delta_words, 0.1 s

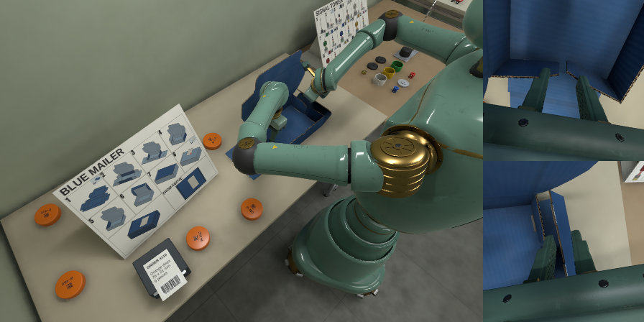R 288 740 823, 4 80 60, 64 -48 60, 22. L 108 799 649, 0 100 0, 69 0 -73, 36. Base. Camera 868, 0 83 55, 100 -1 0

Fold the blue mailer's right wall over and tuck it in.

R right 6 up 3 away 7 tipnear 9 cw 1 tipleft 4 L left 1 down 13 near 2 tipaway 0 open 1 B500500500
